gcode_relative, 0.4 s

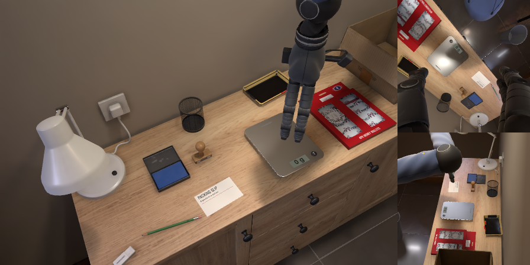R 699 -227 295, 0 0 -100, 0 100 0, 152, tips 0 -92 177, 15 90 178, -15 90 178. Camera 702 352 872, 27 -58 -77, -95 -31 -9

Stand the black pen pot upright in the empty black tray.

G91 G1 X11.6 Y-3.9 Z-3.6 A-0.3 B-0.5 C-1.5 S138.1
M100 (thumb) 0.0 12.2 0.0
M100 (index) 0.0 -12.1 0.0
M100 (middle) 0.0 -12.1 0.0
